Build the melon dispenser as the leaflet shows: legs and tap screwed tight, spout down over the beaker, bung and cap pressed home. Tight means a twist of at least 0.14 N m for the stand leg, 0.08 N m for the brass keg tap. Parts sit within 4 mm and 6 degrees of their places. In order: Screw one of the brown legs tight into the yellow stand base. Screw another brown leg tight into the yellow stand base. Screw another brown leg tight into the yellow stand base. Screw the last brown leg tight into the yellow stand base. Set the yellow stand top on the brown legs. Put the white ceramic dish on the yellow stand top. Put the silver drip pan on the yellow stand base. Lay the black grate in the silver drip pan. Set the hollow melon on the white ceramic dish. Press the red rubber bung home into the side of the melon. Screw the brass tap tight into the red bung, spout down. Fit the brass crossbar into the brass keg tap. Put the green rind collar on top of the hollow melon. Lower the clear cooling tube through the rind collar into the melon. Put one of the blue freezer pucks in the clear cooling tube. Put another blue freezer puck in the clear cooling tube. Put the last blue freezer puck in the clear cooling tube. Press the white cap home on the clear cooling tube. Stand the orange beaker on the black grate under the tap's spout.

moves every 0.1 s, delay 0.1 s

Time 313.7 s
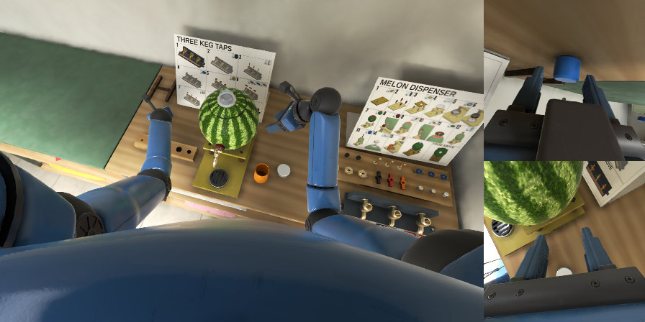C566 R529662357455584529556502583050e557647268 L407710404465569563413501451060e442641293

hold
hold
hold
hold
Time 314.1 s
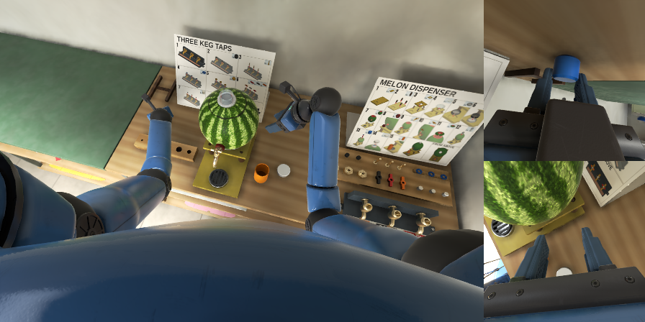C566 R529662357455584529556502583050e557647268 L407710404465569563413500451035e442641293

L500500500500500500495
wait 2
L500491500
L500481500
L503473500
L507466499
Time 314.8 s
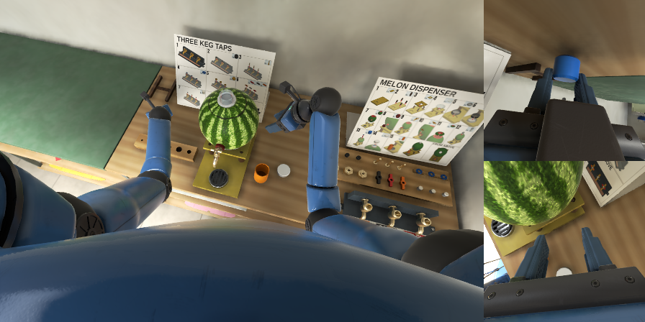C566 R529662357455584529556502583050e557647268 L407704404465569563413500451035e443642290

L515460496500501500500
L523457495
L528457492500501501500
L530457490
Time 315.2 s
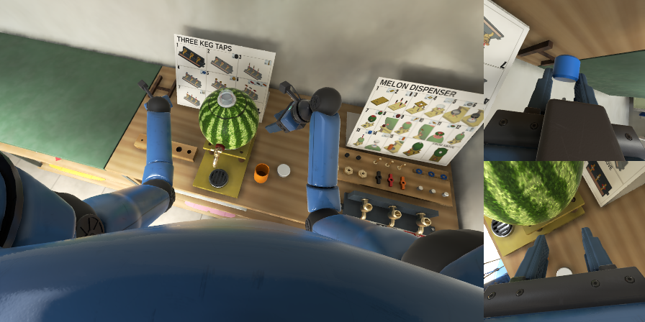C566 R529662357455584529556502583050e557647268 L414689402466569564412501452035e445644286

L531459488499501501500
L531460486498502501500
L531461485498502501500
L531462483497503501500
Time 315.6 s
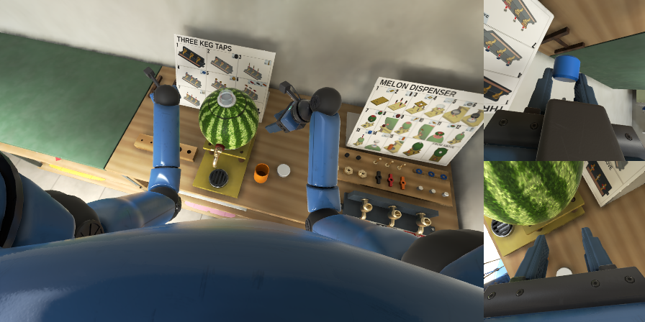C566 R529662357455584529556502583050e557647268 L427670397466569563411499454035e449646281

L531462481496504502500
L532463481496504501500
L533464480496505501500
L533464479496506501500
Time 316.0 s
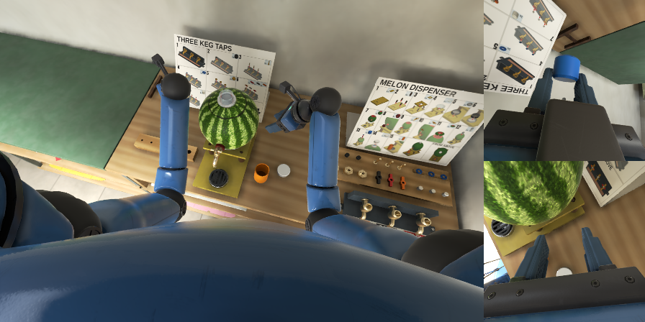C566 R529662357455584529556502583050e557647268 L443651388469572562408494460035e454646281

L533464479497507500500
L534464479499508499500
L534465479501508498500
L535466478503509497500
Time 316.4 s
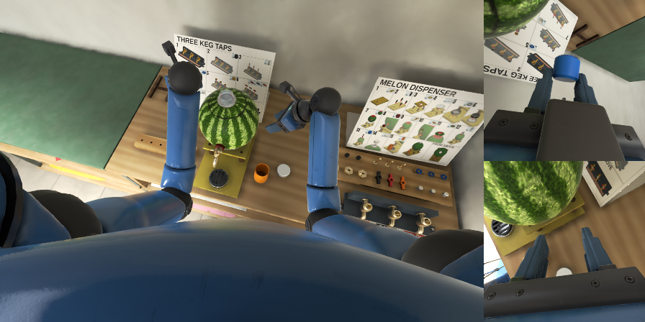C566 R529662357455584529556502583050e557647268 L456637379475574563405493470035e457645283

L536467477505510497500
L537469476506510496500
L538475475505510496500
L538482474503510498500
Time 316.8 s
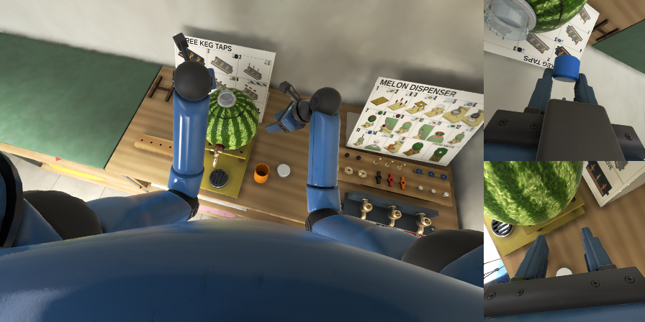C566 R529662357455584529556502583050e557647268 L474621367490569571401500485035e463645281

L535493476501510499500
L530502480499508500500
L521508486499505501500
L512511492499503501500
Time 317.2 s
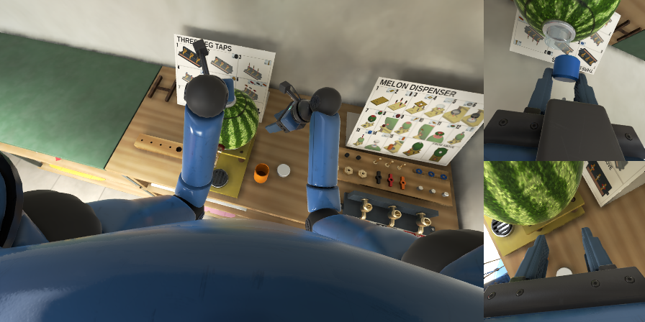C566 R529662357455584529556502583050e557647268 L488619357499569573400501498035e465646277

L505508497
hold
hold
hold
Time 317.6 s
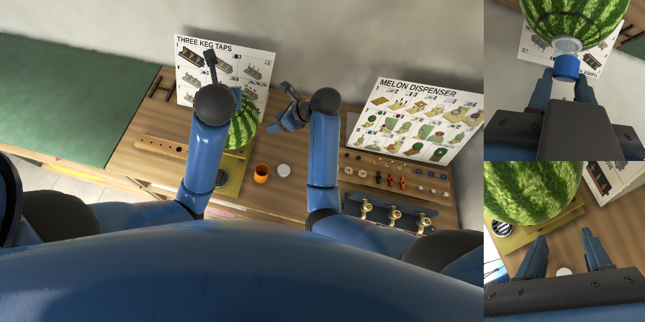C566 R529662357455584529556502583050e557647268 L490622356500569572400500500035e465647275

L500501509
L500502518
L500503524
L500504525
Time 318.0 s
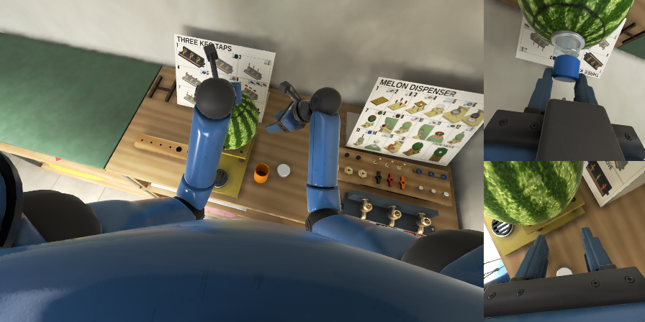C566 R529662357455584529556502583050e557647268 L490623363500569572400500500035e465646279

L500504520
L500505511
L500508504
L500510500
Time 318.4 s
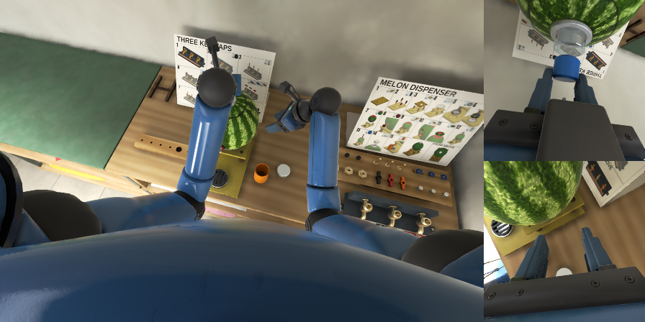C566 R529662357455584529556502583050e557647268 L490625369500569572400500500035e465645280

L500510499
L500508499
L500507500
L500507500
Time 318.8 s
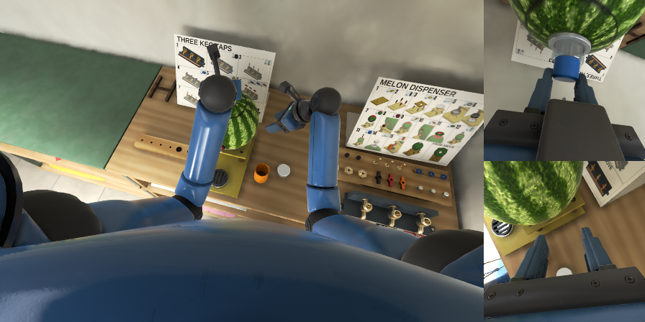C566 R529662357455584529556502583050e557647268 L490630369500569572400500500035e464646278

L500504500
hold
hold
L500500499500500500515
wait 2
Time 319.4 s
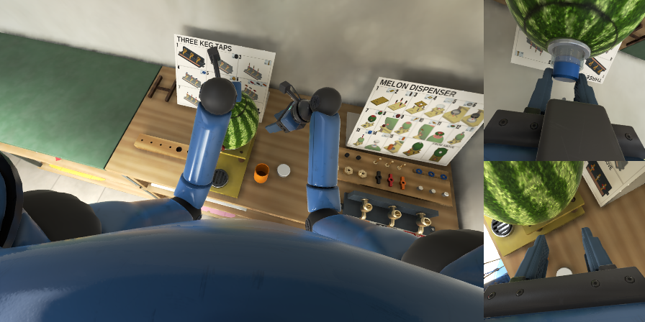C566 R529662357455584529556502583050e557647268 L490631369500569572400500500035e463647276

L500499500
hold
hold
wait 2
R503505496500504500500 L500493493
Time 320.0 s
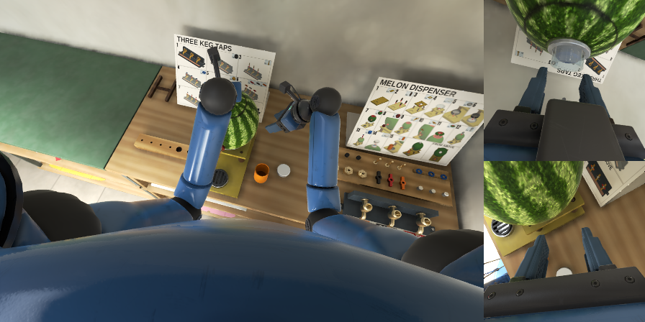C566 R529662357455584529556502583050e557647268 L490631369500569572400500500050e463647276

R506512492501509500528 L499486486
R508517489502513501500 L497484485
R510521487503516501500 L491484487500499500500
R512523489504517501500 L478482492501496500500
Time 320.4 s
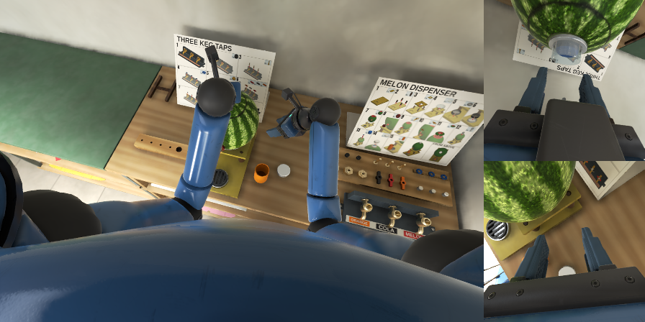C566 R531667354458584535566501575050e557649260 L490627364500569572400501500050e464647276

R513524491506517502500 L465482497502493500500
R514523491506517503500 L455484502502491500500
R515523489506517503500 L449487505502489499500
R515523486506517504500 L447488506502488499500
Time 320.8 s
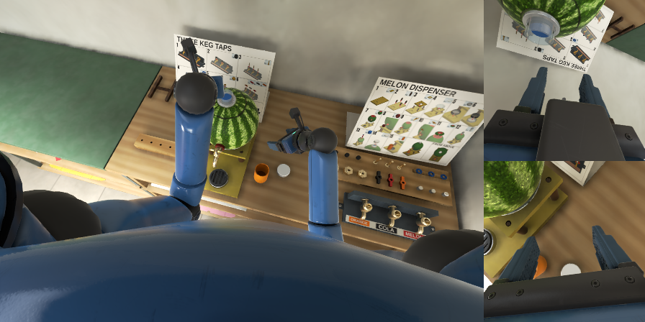C566 R538679349468578553585499553078e557651238 L472618363492567574401501489050e460646280

R516525482505517504500 L450489505502489499500
R514529477506516503500 L461492504503491500500
R511532476506513502500 L474494503502493501500
R506529481504509501500 L487497501501496501500
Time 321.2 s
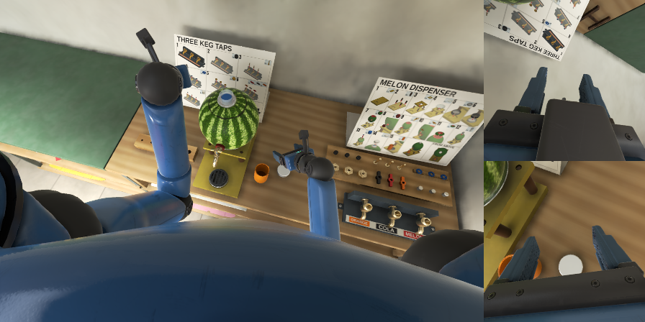C566 R545691340479572566595500530078e557648219 L453614365482565574403503474050e456645283

R503522490503505500500 L496499501
R501512496
hold
hold
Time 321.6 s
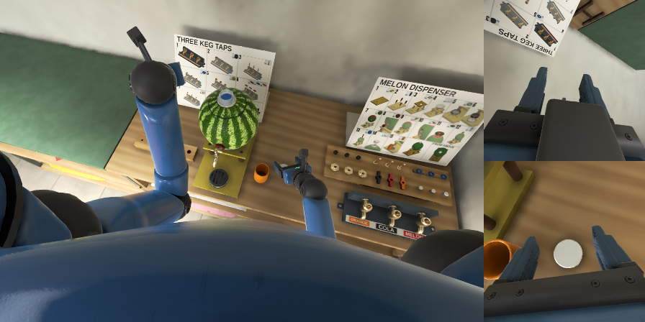C566 R546699336483569570597499524078e558647216 L451614365480564574404503472050e455645283

hold
R499510500
R498521501500500501500
R499525501
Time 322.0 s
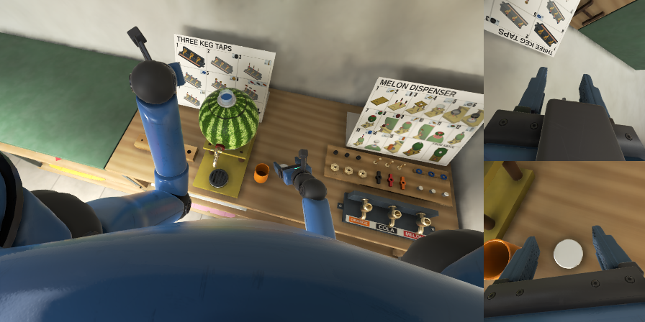C566 R546701336483569570597499524078e558647216 L451614365480564574404503472050e456645283

R500525501
R500521500
R500514499
R500507499
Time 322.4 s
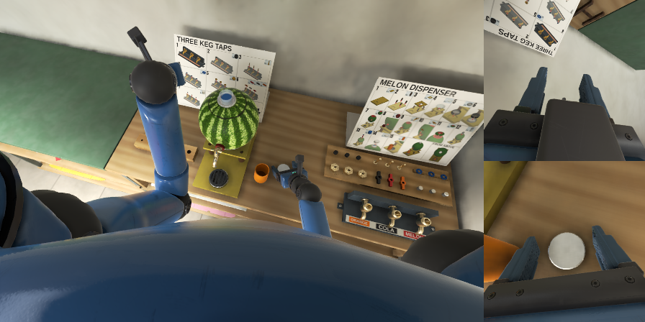C566 R545711336482569570597500524078e558648219 L451614365480564574404503472050e455645283

hold
R500500500
R500500500500500500471
hold
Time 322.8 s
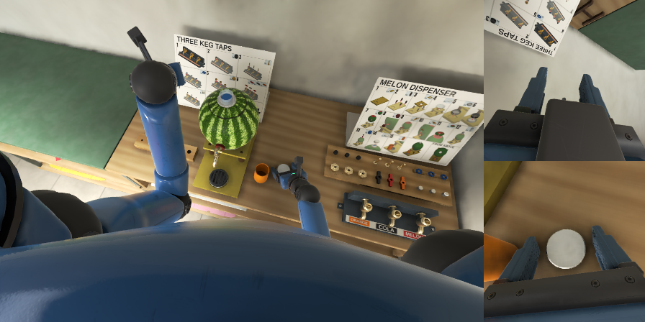C566 R545713336483569570597500524078e558648219 L451614365480564574404503472050e455645283

hold
hold
hold
hold
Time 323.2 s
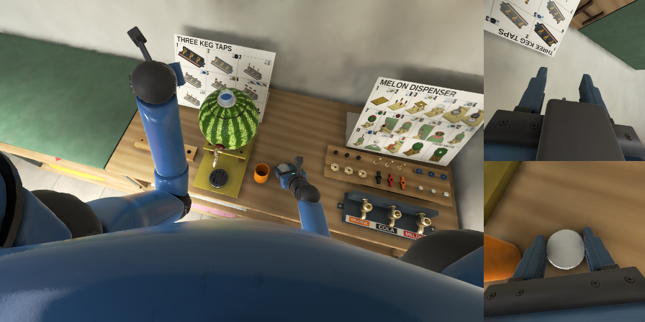C566 R545713336483569570597500524053e558648219 L451614365480564574404503472050e455645283

hold
R500500500500500500494
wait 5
R500491500
R500481501
R500472504500499499500
R501464508500498499500
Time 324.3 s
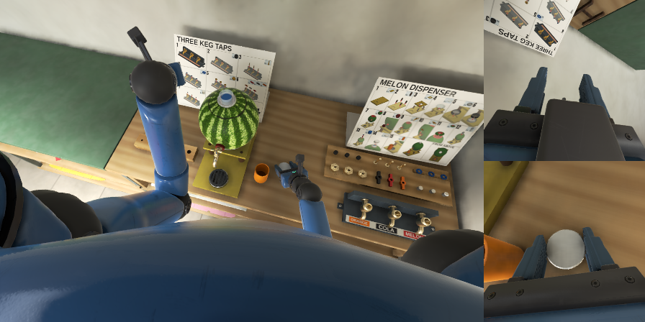C566 R545706337483569570597500525053e558648218 L451614365480564574404503472050e455645283

R501458511501497499500
R499454514501495499500
R496452515501494499500
R492453515500493499500
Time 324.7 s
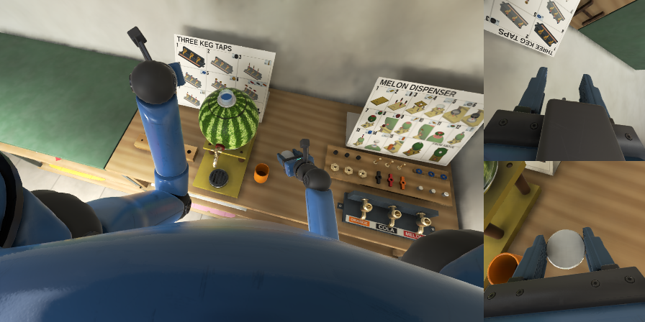C566 R545686343479569570595498531053e557649222 L451614365480564574404503472050e455645283

R486454515500492499500
R482455514500491498500
R479457514500490498500
R477458514501490498500
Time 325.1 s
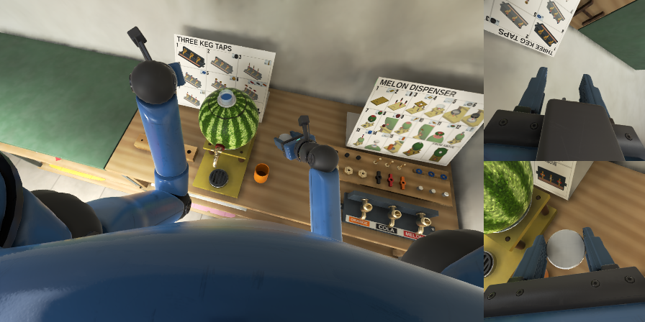C566 R537666349472569566590495544053e557651235 L451614365480564574404503472050e455645283

R476457514501491497500
R476457514502492497500
R476457513502492498500
R475457512502492498500
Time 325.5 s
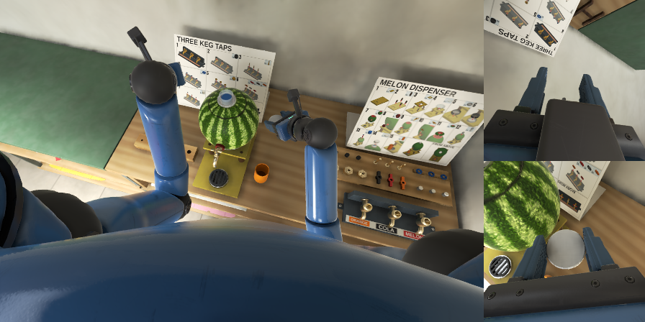C566 R527647355466569564583490555053e556650252 L451614365480564574404503472050e455645283

R473458510502492499500
R470460508501492501500
R466466505499492502500
R463472502497493503500
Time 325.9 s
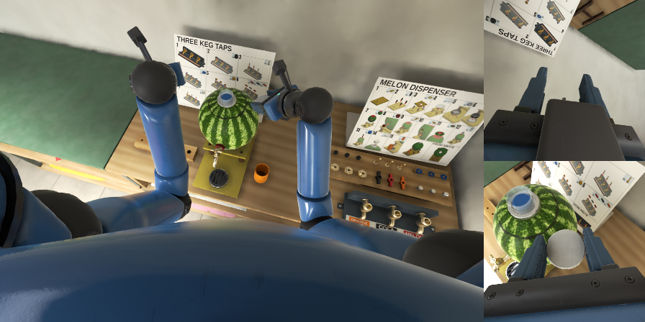C566 R513629359459568560576489564053e551646269 L451614365480564574404503472050e455645283

R464481498496494504500
R468490496495495505500
R477500496496497504500
R487505498497499503500
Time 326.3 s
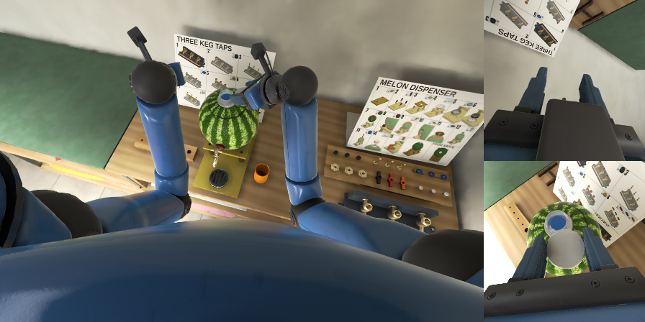C566 R499625358451569552572498570053e546643276 L451614365480564574404503472050e456645283

R495505499
hold
hold
hold
R493500506
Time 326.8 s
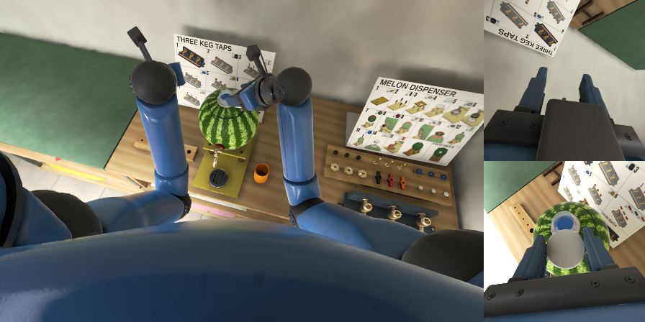C566 R498626358449569551571500570053e545644276 L451614365480564574404503472050e455645283

R486502513
R482503518
R480503520
R484503516
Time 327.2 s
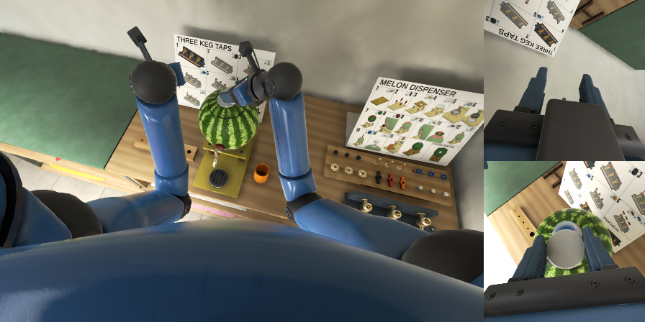C566 R492627364450570551571500570053e542641281 L451614365480564574404503472050e455645283

R489504510
R495507504
R500508500
R501506499
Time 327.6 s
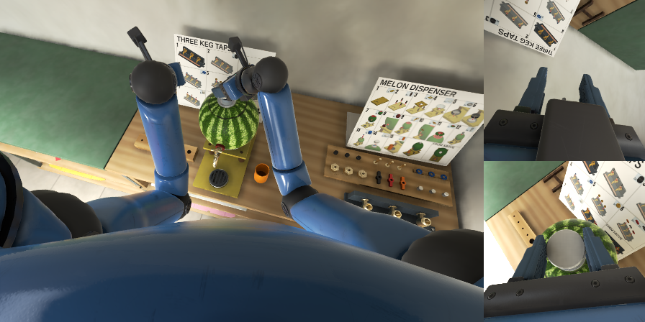C566 R488630368450569551571500570053e541641281 L451614365480564574404503472050e456645283

hold
hold
hold
R500500500
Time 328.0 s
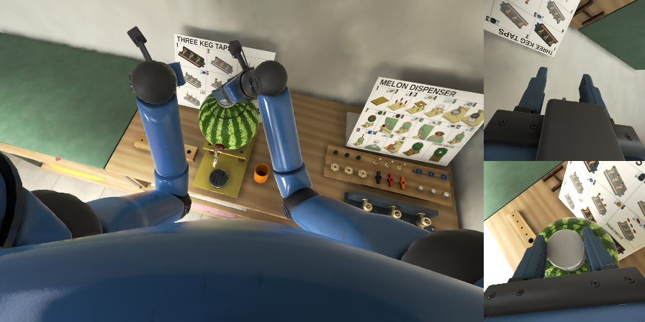C566 R488631368449569551571500570053e541641280 L451614365480564574404503472050e455645283

R500501500
R500504500
R500507500
R500509500
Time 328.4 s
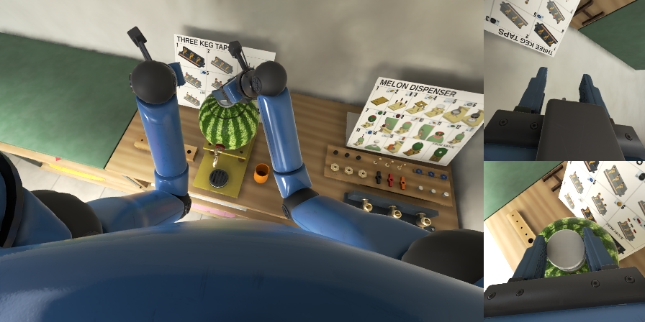C566 R488632368449569551571500570053e541641280 L451614365480564574404503472050e455645283

R500511500
R500508500
R500509499
R500509500
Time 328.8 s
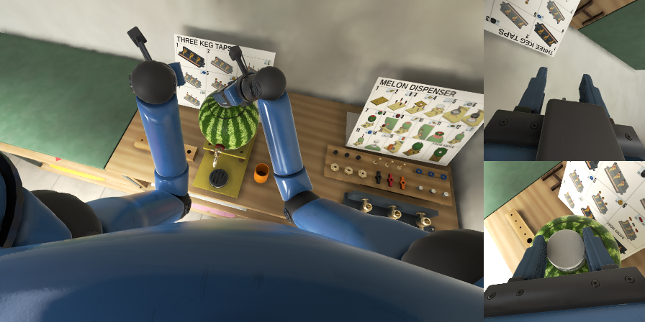C566 R488635368449568552572500570053e542642278 L451614365480564574404503472050e455645283

R500509500
hold
hold
R500505500499499499500
R500501500
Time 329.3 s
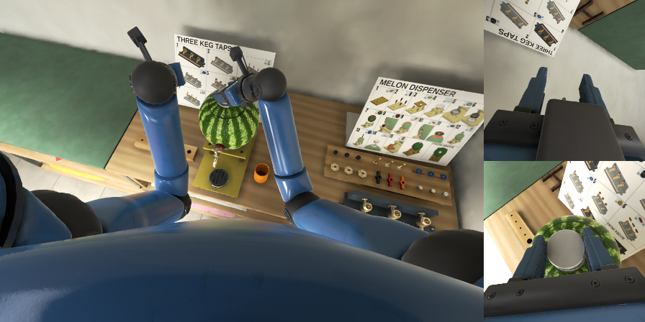C566 R488634368449568552571500570053e542642279 L451614365480564574404503472050e455646283

R500498500500500499500
R500495500500500500500
R500494500
R500496499
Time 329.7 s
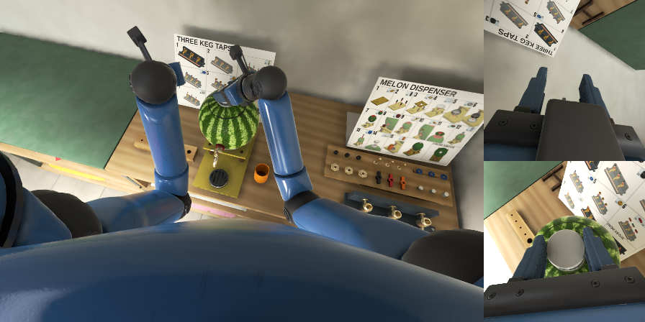C566 R488633368449569552571500570053e542642279 L451614365480564574404503472050e456645283

hold
hold
R500502500
R500505500501500500519
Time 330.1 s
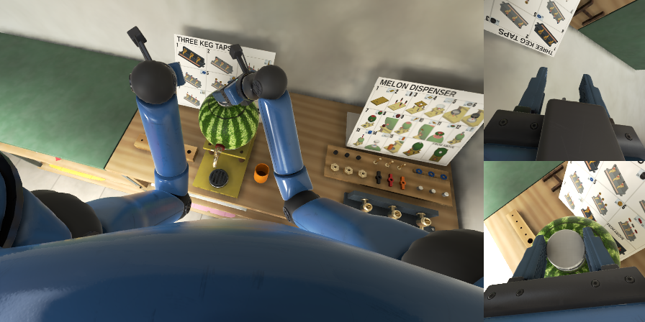C566 R488633368449568552571500570053e542642279 L451614365480564574404503472050e455645283

hold
R500500499500500500500
hold
hold
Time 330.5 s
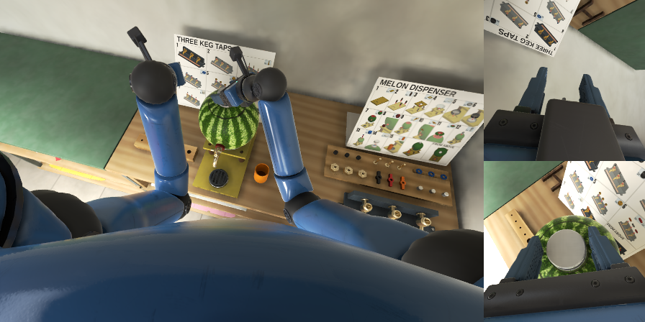C566 R488634368449568552571500570072e542642278 L451614365480564574404503472050e455645283

hold
hold
R500500500
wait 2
R504494495
R509488491
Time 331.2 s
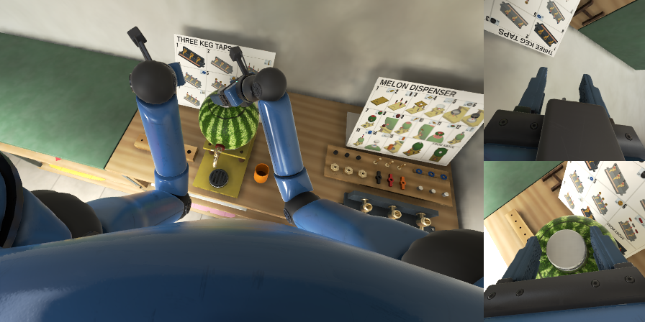C566 R488633367449568552571500570072e542642278 L451614365480564574404503472050e456645283

R512486488501498499500
R514485486504496496500
R515490483509491491500
R516498482515486485513
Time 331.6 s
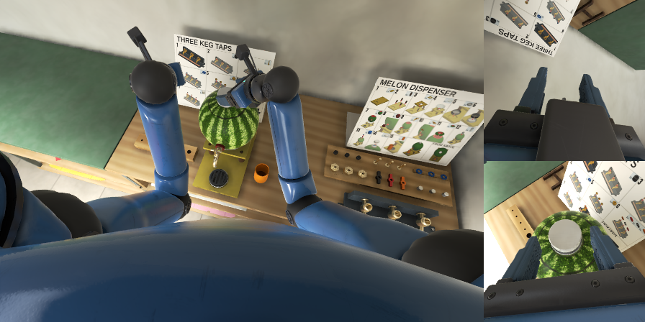C566 R494628361450568553565490575072e544643276 L451614365480564574404503472050e455645283

R520507479519482479500
R525513477521480475500
R530519477520481471500
R533524478518482468500
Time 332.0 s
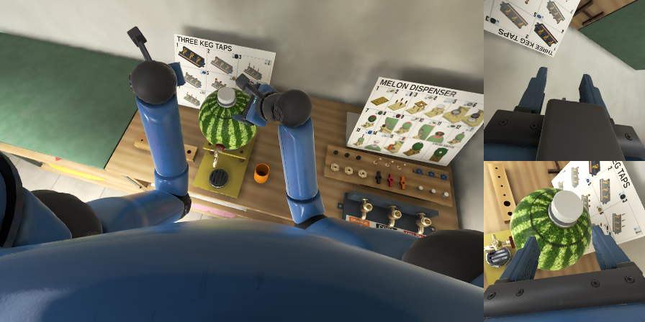C566 R504632352457567560536452580083e548647266 L451614365480564574404503472050e456645283

R533529478516483466500
R532534478514483466500
R525537477512482467500
R518539477512481468500
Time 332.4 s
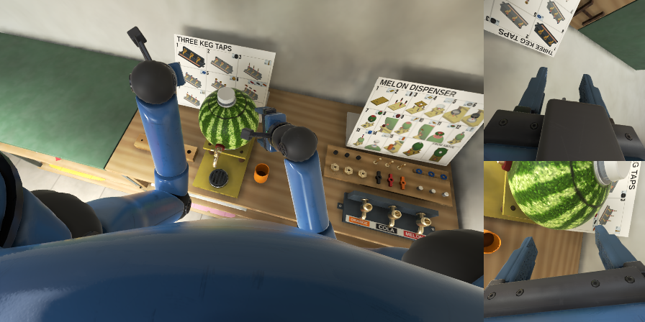C566 R519648341477570568476428566085e558651240 L451614365480564574404503472050e455645283

R510541479513479469500
R504541481514477470500
R501538485514476470500
R500536490515476471500
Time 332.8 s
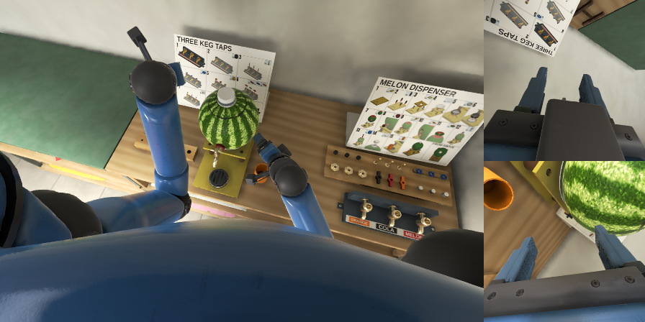C566 R522666333484564576426442534085e569648221 L451614365480564574404503472050e455645283

R499533496515476471500
R499531499515476471500
R499528500513478473500 L500500500
R499526500511481475500
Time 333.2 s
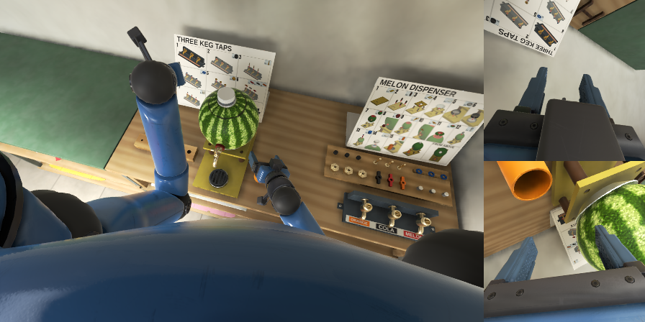C566 R521680332481553582403478492085e573645215 L451614365480564574404503472050e455645283

R498520500509486481500
R499515500505491487500
R500508500502496494500
hold
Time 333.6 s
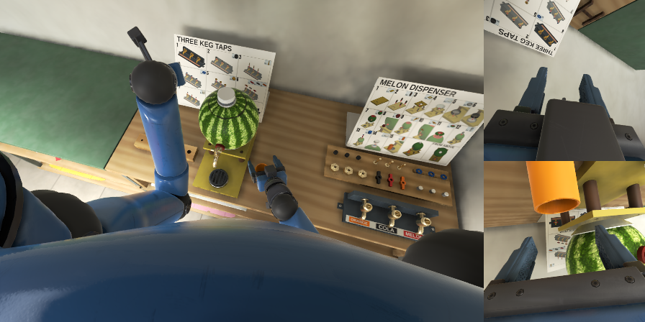C566 R521687332479550584403500476085e573645215 L451614365480564574404503472050e455645283

R500500500500500500500
hold
R500502500
R499511500
R499521501
